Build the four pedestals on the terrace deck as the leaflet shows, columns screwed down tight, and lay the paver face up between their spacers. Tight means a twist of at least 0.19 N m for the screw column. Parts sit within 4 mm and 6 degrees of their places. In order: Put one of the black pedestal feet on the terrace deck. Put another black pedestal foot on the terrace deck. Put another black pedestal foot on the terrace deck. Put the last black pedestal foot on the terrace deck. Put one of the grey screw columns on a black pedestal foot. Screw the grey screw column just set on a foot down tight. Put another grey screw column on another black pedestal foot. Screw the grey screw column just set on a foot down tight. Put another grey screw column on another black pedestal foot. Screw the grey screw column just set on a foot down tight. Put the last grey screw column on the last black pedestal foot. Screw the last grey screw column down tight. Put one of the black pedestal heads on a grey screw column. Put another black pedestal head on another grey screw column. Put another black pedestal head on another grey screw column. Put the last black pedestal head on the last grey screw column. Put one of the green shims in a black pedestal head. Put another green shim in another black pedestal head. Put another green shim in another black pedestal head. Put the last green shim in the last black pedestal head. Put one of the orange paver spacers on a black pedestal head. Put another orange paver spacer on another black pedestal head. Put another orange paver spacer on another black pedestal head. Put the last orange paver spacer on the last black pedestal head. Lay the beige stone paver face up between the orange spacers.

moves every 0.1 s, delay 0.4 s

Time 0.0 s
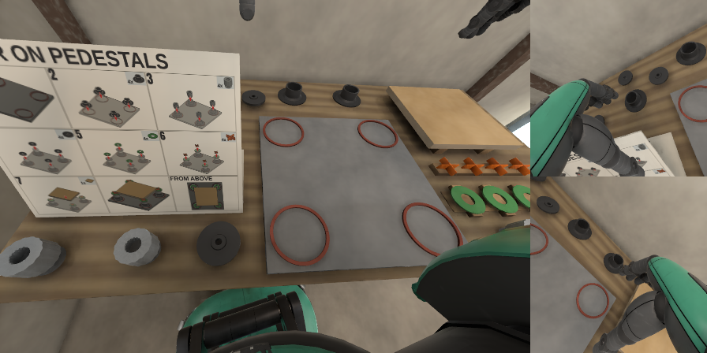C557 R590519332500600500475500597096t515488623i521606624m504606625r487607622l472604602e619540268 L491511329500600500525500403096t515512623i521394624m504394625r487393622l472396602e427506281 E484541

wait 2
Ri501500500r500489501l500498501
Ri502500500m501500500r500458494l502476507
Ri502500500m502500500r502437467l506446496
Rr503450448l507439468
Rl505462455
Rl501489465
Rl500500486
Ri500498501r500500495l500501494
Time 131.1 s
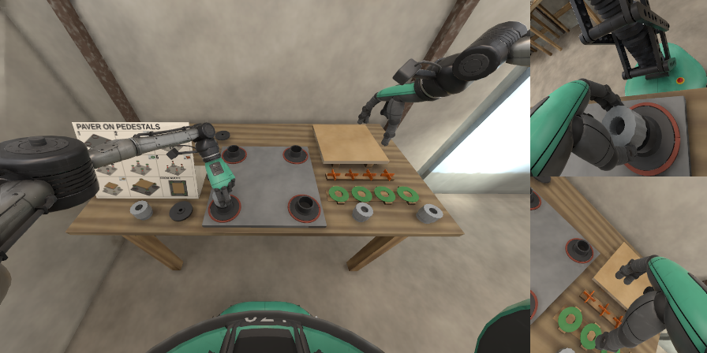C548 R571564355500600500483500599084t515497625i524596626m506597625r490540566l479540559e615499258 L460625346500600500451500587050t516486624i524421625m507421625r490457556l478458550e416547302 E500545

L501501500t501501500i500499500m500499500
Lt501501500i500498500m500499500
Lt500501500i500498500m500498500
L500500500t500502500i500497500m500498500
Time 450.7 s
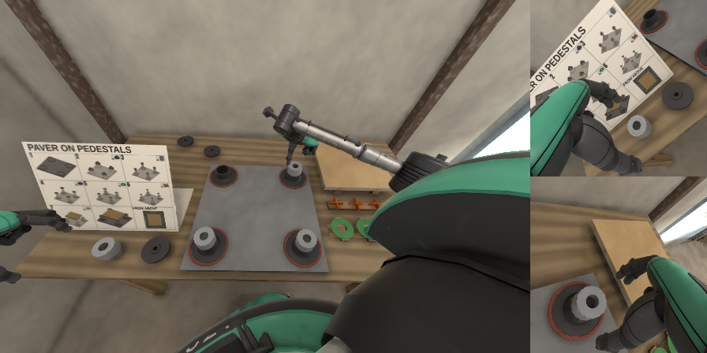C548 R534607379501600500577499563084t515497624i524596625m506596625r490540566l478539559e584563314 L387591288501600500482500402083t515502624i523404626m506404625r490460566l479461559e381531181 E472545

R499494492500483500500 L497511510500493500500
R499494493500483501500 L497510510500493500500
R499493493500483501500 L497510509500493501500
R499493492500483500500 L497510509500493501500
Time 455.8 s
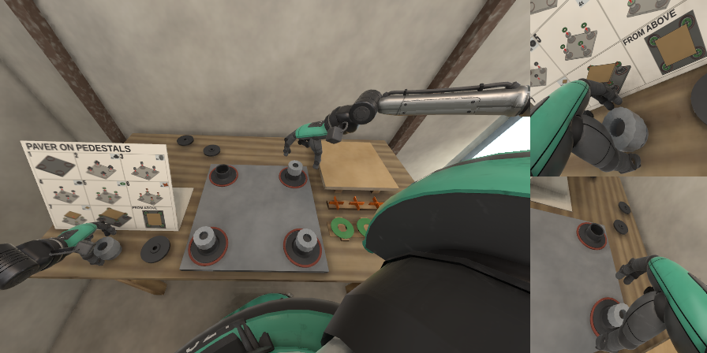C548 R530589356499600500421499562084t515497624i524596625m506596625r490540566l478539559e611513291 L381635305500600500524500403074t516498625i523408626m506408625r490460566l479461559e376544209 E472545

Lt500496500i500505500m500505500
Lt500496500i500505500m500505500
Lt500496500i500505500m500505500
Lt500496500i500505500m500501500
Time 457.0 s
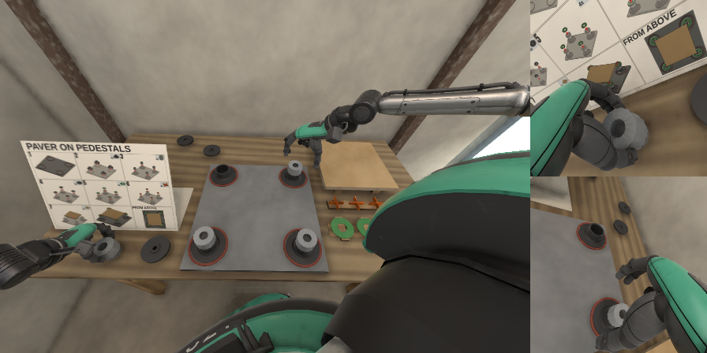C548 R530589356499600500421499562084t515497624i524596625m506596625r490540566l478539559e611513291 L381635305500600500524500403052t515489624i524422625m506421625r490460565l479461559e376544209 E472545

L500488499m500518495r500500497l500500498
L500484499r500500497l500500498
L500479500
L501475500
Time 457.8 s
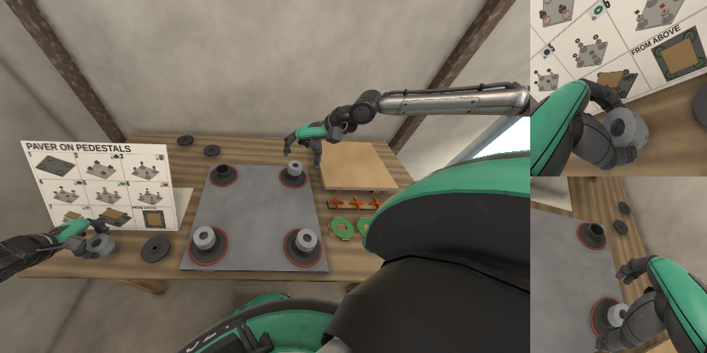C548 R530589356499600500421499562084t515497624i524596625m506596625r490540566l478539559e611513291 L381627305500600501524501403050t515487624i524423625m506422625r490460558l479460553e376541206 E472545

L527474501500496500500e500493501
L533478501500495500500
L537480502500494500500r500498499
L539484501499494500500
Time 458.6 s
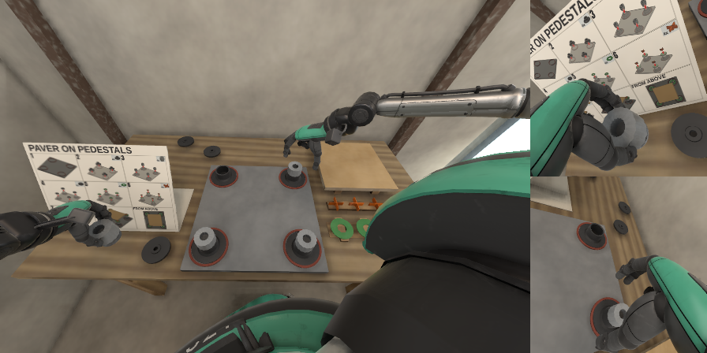C548 R529590356499600500421499562084t515497624i524596625m506596625r490540566l478539559e611513292 L399606306500600500534500406050t515487624i524423625m506422625r490458556l478458551e375537205 E472545

L525489501500496500500
L521491500500497499500
L516493500500498499500
L512494500500499500500
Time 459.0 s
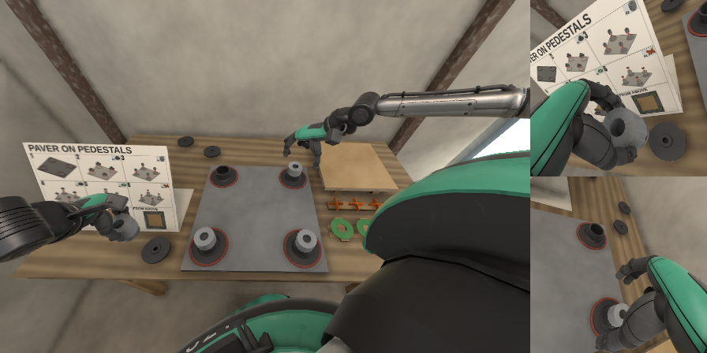C548 R529590356499600500421499562084t515497624i524596625m506596625r490540566l478539559e611513292 L414600306499600500541500409050t515487624i524423625m506422625r490457556l478458551e375537213 E472545

L507496500
L504498500
L501499500
hold
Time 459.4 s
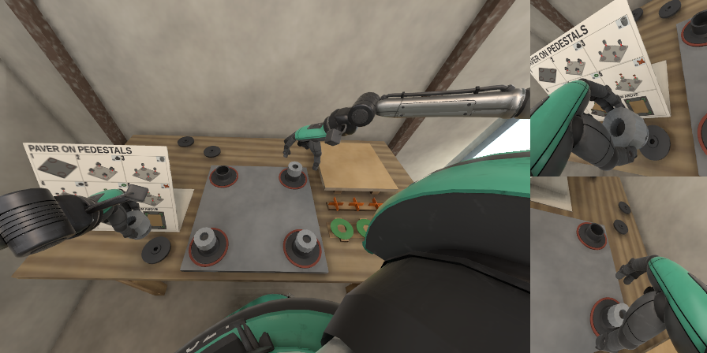C548 R529590356499600500421499562084t515497624i524596625m506596625r490540566l478539559e611513292 L422596306500600500545500410050t515487624i524423625m506422625r490457556l478458551e376537219 E472545

L500499500500499500500
hold
L500500500
B500499497
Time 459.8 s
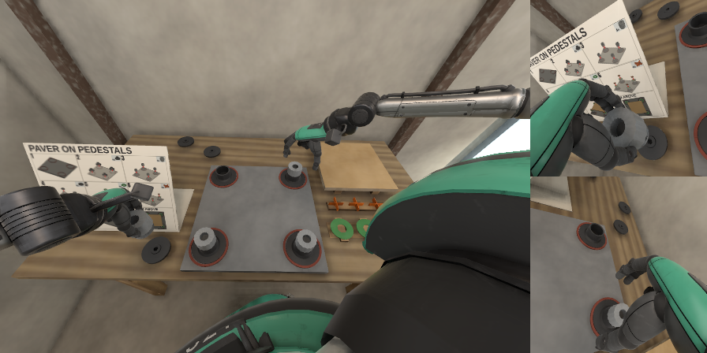C548 R529590356499600500421499562084t515497624i524596625m506596625r490540566l478539559e611513292 L423596306500600500545500411050t515487624i524423625m506422625r490457556l478458551e376537221 E472545

B499497488
B496495474
B494493460
B493491448
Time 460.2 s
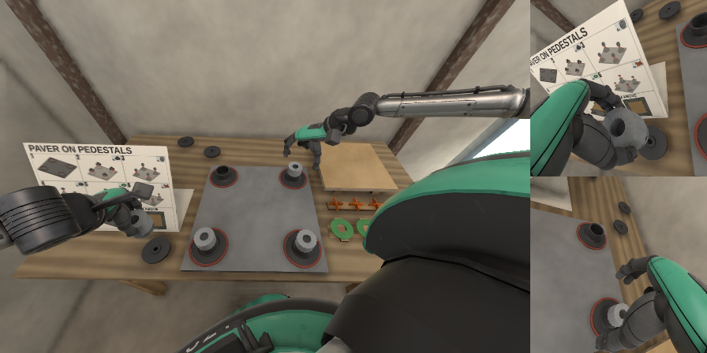C548 R529590356499600500421499562084t515497624i524596625m506596625r490540566l478539559e611513292 L423596306500600500545500411050t515487624i524423625m506422625r490457556l478458551e376537221 E472545

B492488438
B490487431
R501500500 B489487426
B489486424
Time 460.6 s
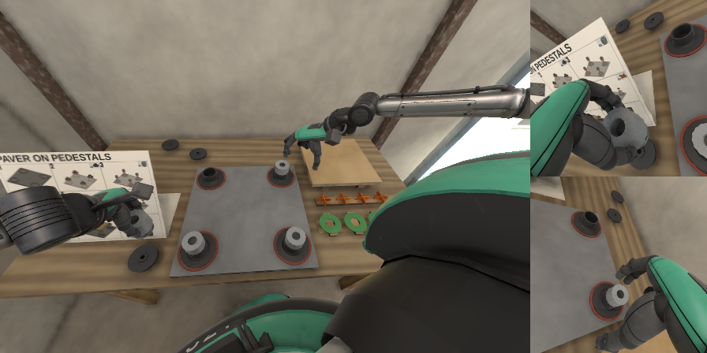C548 R529590356499600500421499562084t515497624i524596625m506596625r490540566l478539559e609513294 L423596306500600500545500411050t515487624i524423625m506422625r490457556l478458551e376537219 E472545

B489486425
B490487429
B491488435
B492490444
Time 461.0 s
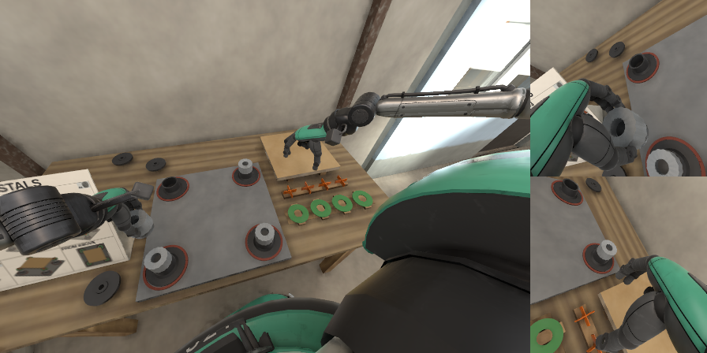C548 R529590356499600500421499562084t515497624i524596625m506596625r490540566l478539559e608513295 L423596306500600500545500411049t515487624i524423625m506422625r490457556l478458551e376537218 E472545

B494492456
B496494469
B498496483
B499498491
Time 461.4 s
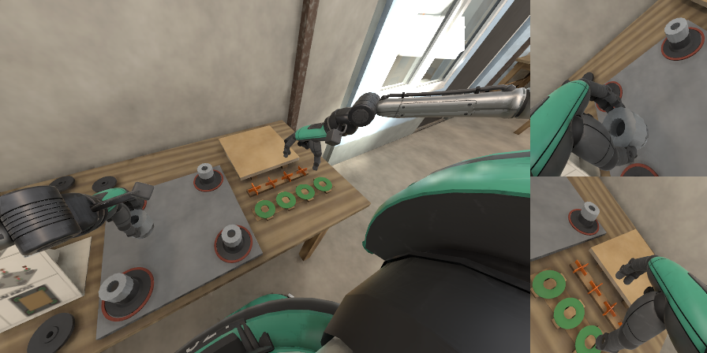C548 R529590356499600500421499562084t515497624i524596625m506596625r490540566l478539559e608513294 L423596306500600500545500411049t515487624i524423625m506422625r490457556l478458551e375537219 E472545

B501498488
B503497476
B505495463
B505492452
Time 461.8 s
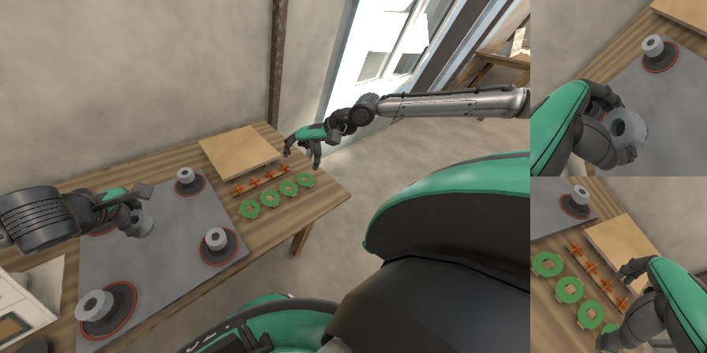C548 R529590356499600500421499562084t515497624i524596625m506596625r490540566l478539559e610513292 L423596307500600500546500411049t515487624i524423625m506422625r490457556l478458551e376537221 E472545

B506490442
B507489434
B508488428
B508488424
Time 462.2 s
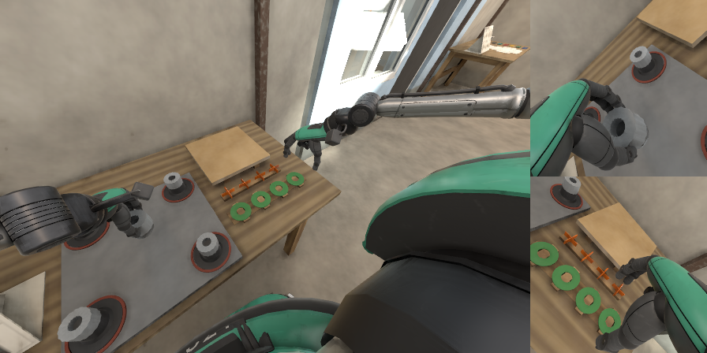C548 R530590356499600500421499562084t515497624i524596625m506596625r490540566l478539559e610513293 L423596307500600500545500411049t515487624i524423625m506422625r490457556l478458551e377537219 E472545

B508488422
B508488423
B508488427
B507489434
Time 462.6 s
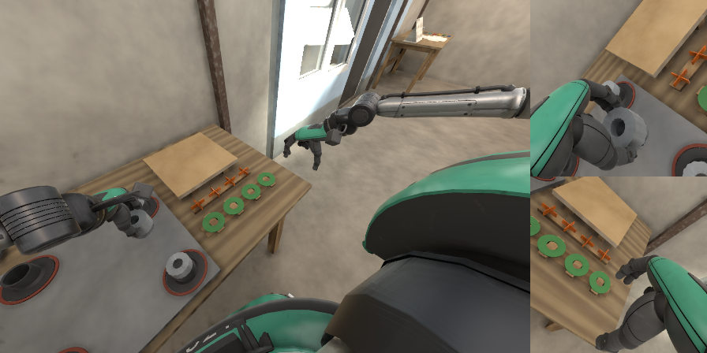C548 R529590356499600500421499562084t515497624i524596625m506596625r490540566l478539559e609513294 L423596306500600500545500411049t515487624i524423625m506422625r490457556l478458551e376537217 E472545

B506490442
B505492452
B504495463
B503497476
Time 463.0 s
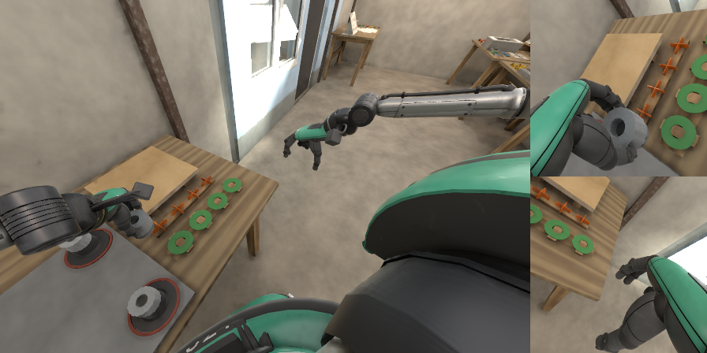C548 R529590356499600500421499562084t515497624i524596625m506596625r490540566l478539559e609513293 L423596306500600500545500411049t515487624i524423625m506422625r490457556l478458551e376537218 E472545

B502498489
hold
hold
hold
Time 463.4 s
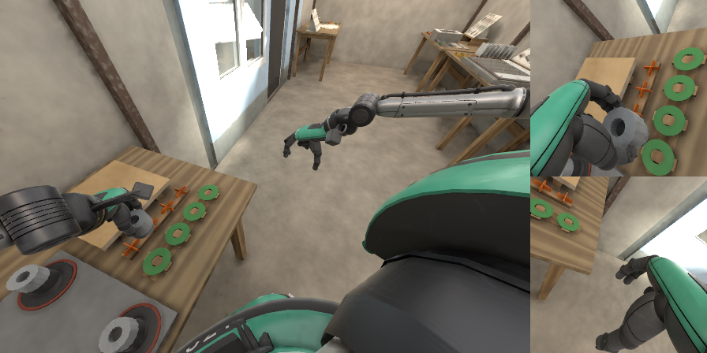C548 R529590356499600500421499562084t515497624i524596625m506596625r490540566l478539559e610513292 L423596306500600500545500411049t515487624i524423625m506422625r490457556l478458551e376537220 E472545

E505500
E524499
E553498
E586496
E616495
E639494
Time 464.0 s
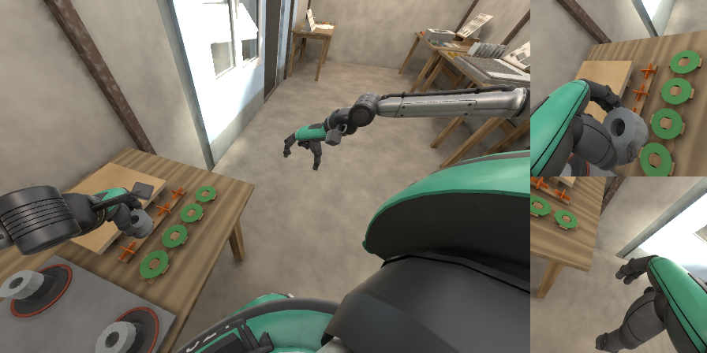C548 R530590356499600500422499562084t515497624i524596625m506596625r490540566l478539559e611513291 L424596307500600500545500411049t515487624i524423625m506422625r490457556l478458551e376537222 E472545

E651494
E652494
E642494
E621495
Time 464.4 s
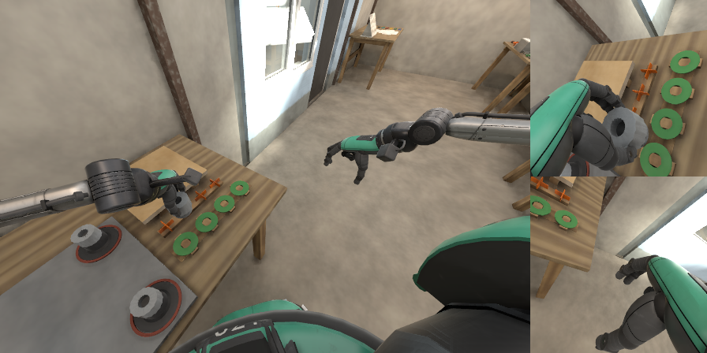C548 R565590341499600500443499582084t515497624i524596625m506596625r490540566l478539559e623513255 L448596325500600500517500401049t515487624i524423625m506422625r490457556l478458551e378537258 E490544

E591496
E556498
hold
hold
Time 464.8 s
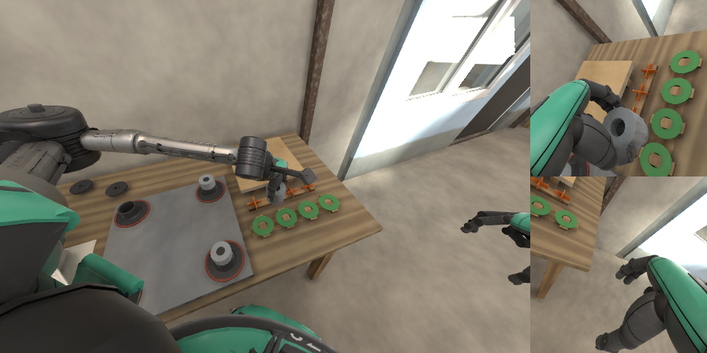C546 R615590279500600501504499600084t515497624i524596625m506596625r490540566l478539559e610514176 L513596336500600500454500411049t515487624i524423625m506422625r490457556l478458551e416537324 E526543

hold
hold
hold
hold
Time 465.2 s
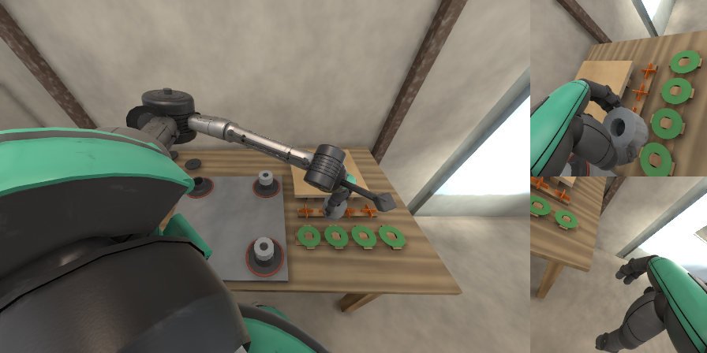C544 R624591240500600501535499594084t515497624i524596625m506596625r490540566l478539559e587514143 L544597326500600500429500430049t515487624i524423625m506422625r490457556l478458551e449538345 E544542

L498500502
L497500506500499500500
L493500511
L489501515500498500500
L485501520500497500500
L482501525500497500500
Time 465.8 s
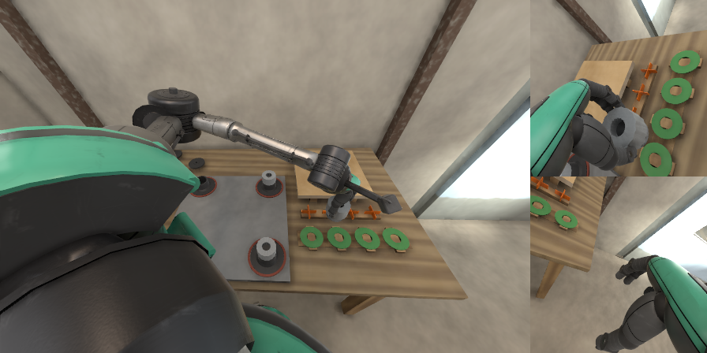C544 R624591239500600501536499593084t515497624i524596625m506596625r490540566l478539559e586514142 L545597326500600500428500430049t515487624i524423625m506422625r490457556l478458551e449538346 E545542

L478501531500496500500
L476502535500496500500
L475502538500496500500
L474503539500496500500
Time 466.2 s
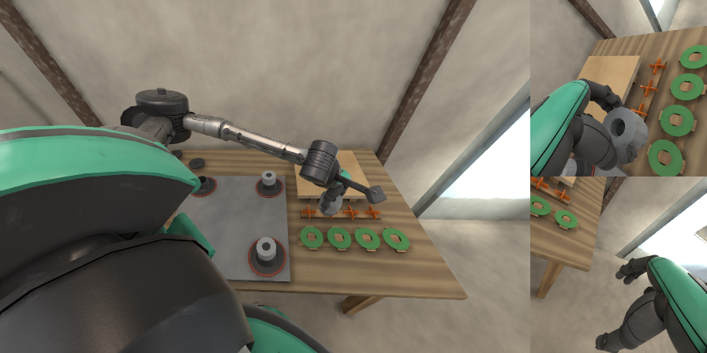C544 R624591239500600501536499593084t515497624i524596625m506596625r490540566l478539559e586514142 L541597332500600500430500428049t515487624i524423625m506422625r490457556l478458551e443537344 E545542

L474504538500495500500
L475504537500495500500
L475503538500495500500
L474502539501495500500
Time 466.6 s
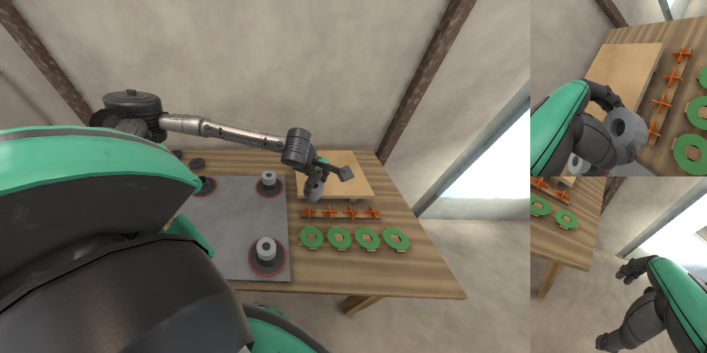C544 R624591239500600501536499593084t515497624i524596625m506596625r490540566l478539559e586514142 L531598347500600500434500424049t515487624i524423625m506422625r490457556l478458551e430536340 E545542

L472502536501494500500
L470503532500492500500
L468503527500490500500
L465502524500488500500
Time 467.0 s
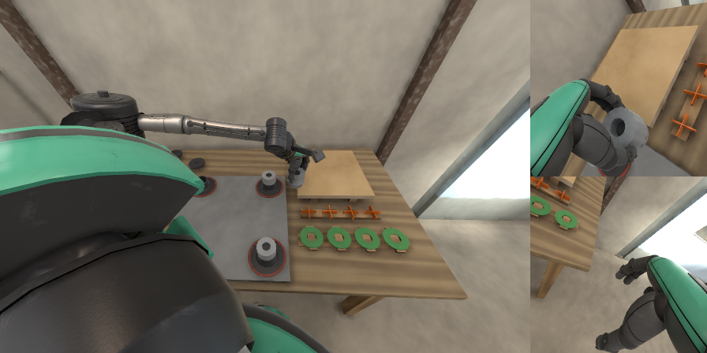C544 R624591239500600501536499593084t515497624i524596625m506596625r490540566l478539559e586514142 L520600364500600500440500420049t515487624i524423625m506422625r490457556l478458551e421535336 E545542

L463503520500485500500
L461504518501483500500
L460504516501481500500
L459504515500481500500
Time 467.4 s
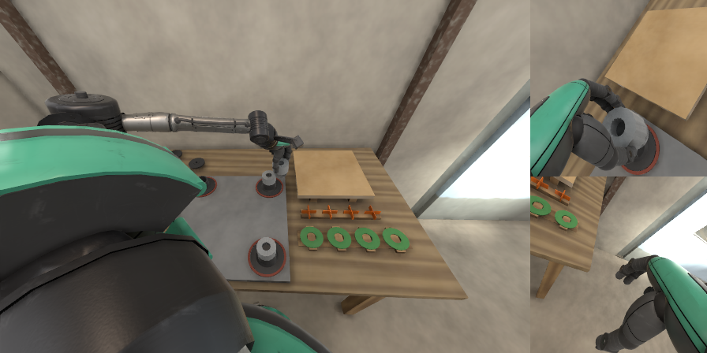C544 R624591239500600501536499593084t515497624i524596625m506596625r490540566l478539559e586514142 L508601378500600500449500414049t515487624i524423625m506422625r490457556l478458551e415533332 E545542

L458504514500481500500e488500488
L458503514500481501500
L459504514500481501500
L460503513500481500500
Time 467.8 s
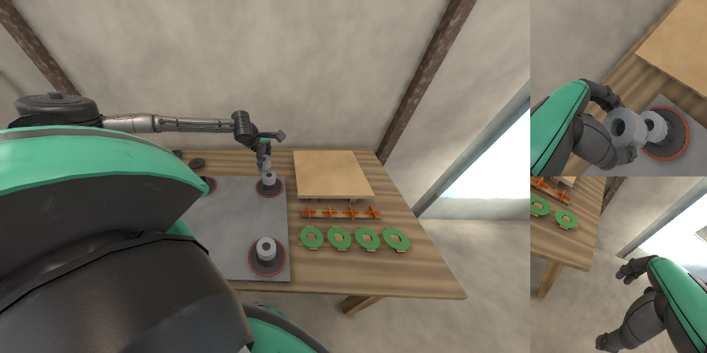C544 R624591239500600501536499593084t515497624i524596625m506596625r490540566l478539559e586514142 L491603386500600500472500404049t515487624i524423625m506422625r490457556l478458551e409532327 E545542

L462504510500481500500
L467503507500481500500
L472503505500481501500
L476503503500481501500e500504500
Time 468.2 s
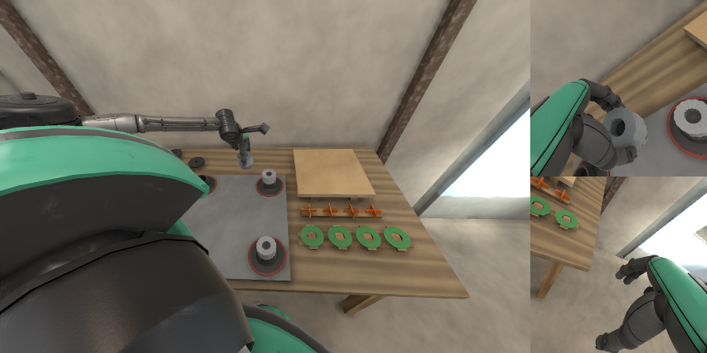C544 R624589239500600501536499593084t515497624i524596625m506596625r490540566l478539559e585513142 L473603392500600500500500400049t515487624i524423625m506422625r490457556l478458551e404530322 E545542

L480504500500481500500
L482504498500481500500
L483502497500481500500
L483501497500481500500
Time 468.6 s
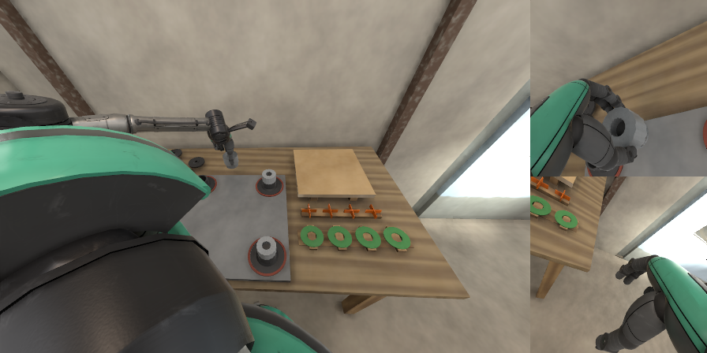C544 R624589239500600501536499593084t515497624i524596625m506596625r490540566l478539559e585513142 L459605396500600500528500404049t515487624i524423625m506422625r490457556l478458551e403529320 E545542

L483501497500481501500
L483502497500481501500
L483503497499481500500
L484503497499481500500
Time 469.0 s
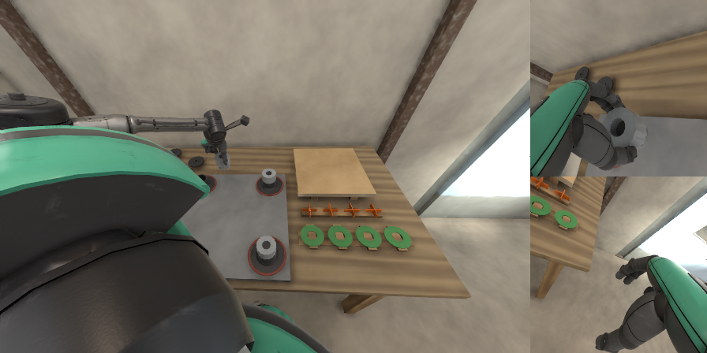C545 R623589238500600501536499593084t515497624i524596625m506596625r490540566l478539559e585513142 L450606395501600500554500416049t515487624i524423625m506422625r490457556l478458551e403529320 E545542

L483502498500481500500
L482502498500481500500
L482503497500481500500
L482504497500481501500
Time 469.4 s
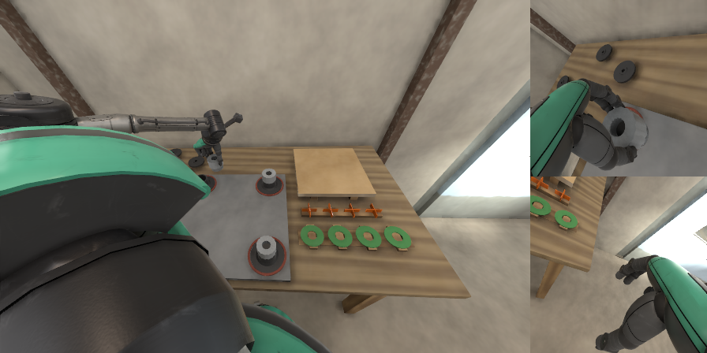C544 R623589238500600501536499593084t515497624i524596625m506596625r490540566l478539559e585513142 L443607394500600500575500434049t515487624i524423625m506422625r490457556l478458551e404529321 E545542

L483503498500481501500
L483503499500481500500
L483503499500481500500
L483503498499481500500
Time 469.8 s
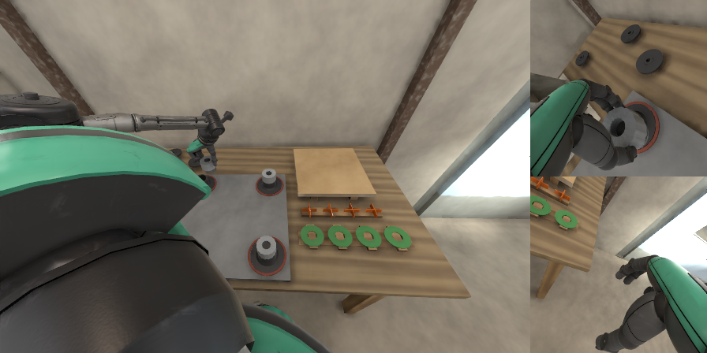C544 R623589238500600501536499593084t515497624i524596625m506596625r490540566l478539559e585513142 L435609393501600501591500458049t515487624i524423625m506422625r490457556l478458551e405530322 E545542

L486503497499481500500
L488503497500481500500
L490503498500481500500
L492504499500481500500e509500509
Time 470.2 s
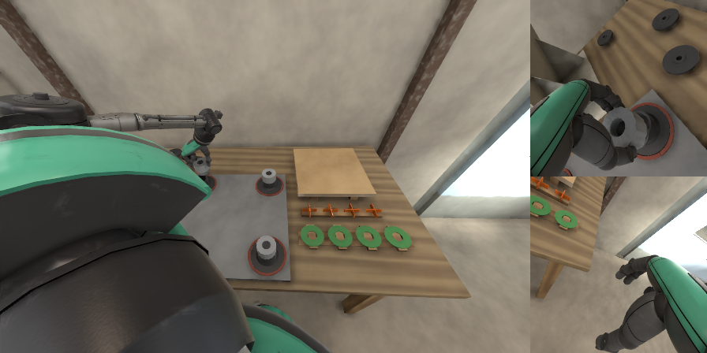C544 R623589238500600501536499593084t515497624i524596625m506596625r490540566l478539559e585513142 L428610392500600501599500486049t515487624i524423625m506422625r490457556l478458551e406531324 E545542

L495505500500482500500
L498505500500482500500
L499506499500481501500
L500505499500481501500e513503510
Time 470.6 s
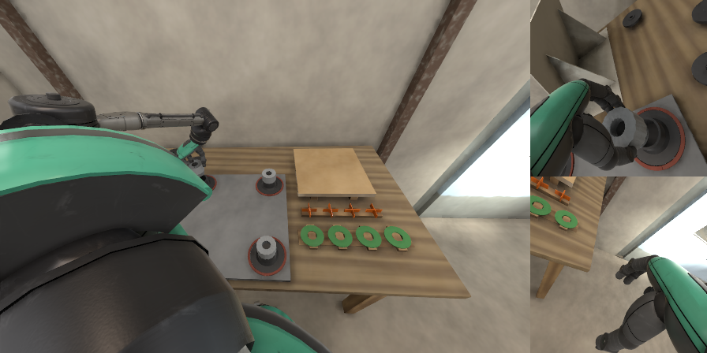C544 R623589239500600501536499593084t515497624i524596625m506596625r490540566l478539559e585513142 L422612391500600500599500514049t515487624i524423625m506422625r490457556l478458551e409532326 E545542

L500505500500481500500
L500505499500481499500
L499506499500481500500
L499505500500482500500e512503508
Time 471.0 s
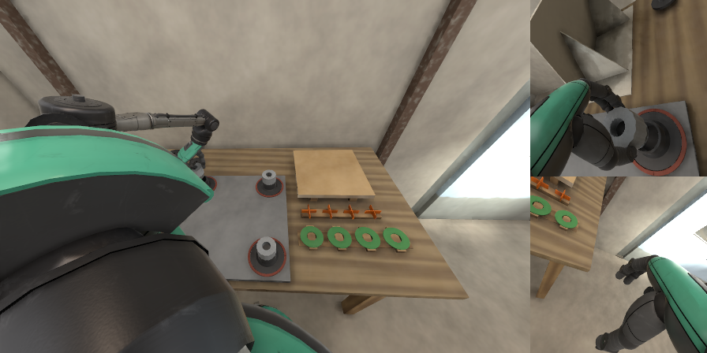C544 R624590239500600501536499593084t515497624i524596625m506596625r490540566l478539559e586514142 L421616391500600500591500541049t515487624i524423625m506422625r490457556l478458551e414534330 E545542

L500505500500484500500
L501503501500486500500
L500503499500488500500
L500502500500491500500
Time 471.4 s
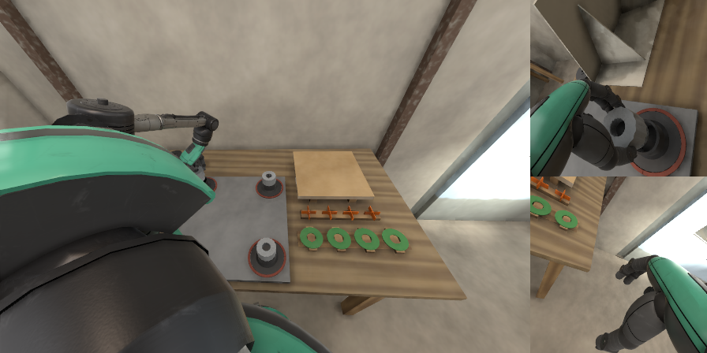C544 R624591239500600501536499593084t515497624i524596625m506596625r490540566l478539559e586515143 L421620391500600500576500565049t515487624i524423625m506422625r490457556l478458551e419537334 E545542

L499501500500494500500
L500500500500496500500
hold
hold
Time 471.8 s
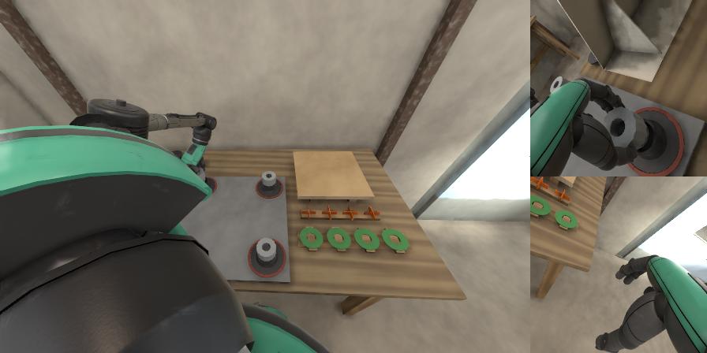C544 R624592239500600501536499593084t515497624i524596625m506596625r490540566l478539559e586515142 L422622391500600500560500580049t515487624i524423625m506422625r490457556l478458551e424539337 E545542

hold
hold
hold
hold
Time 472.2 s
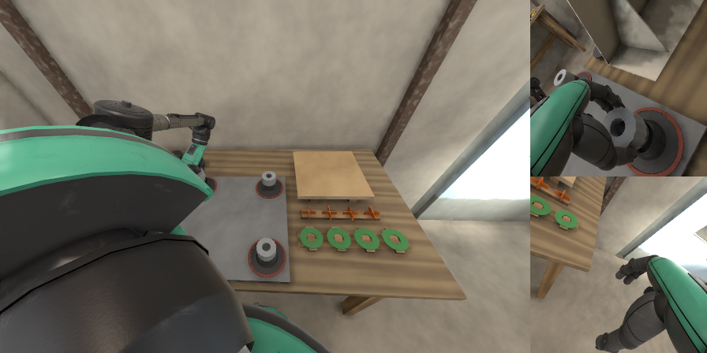C544 R624591239500600501536499593084t515497624i524596625m506596625r490540566l478539559e586515142 L421622392500600500555500584049t515487624i524423625m506422625r490457556l478458551e425540337 E545542

L501499500
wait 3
L500500501
L500501502
L500502502
L501503502
L501504502
L500505501
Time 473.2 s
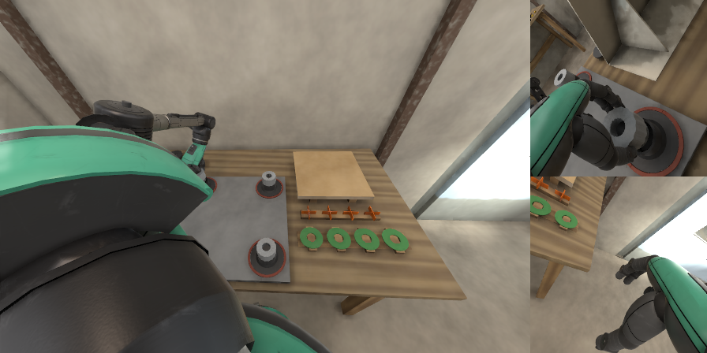C544 R624591239500600501536499593084t515497624i524596625m506596625r490540566l478539559e586515142 L422622392500600500555500584049t515487624i524423625m506422625r490457556l478458551e425540338 E545542

L500504500
L500503500
hold
hold
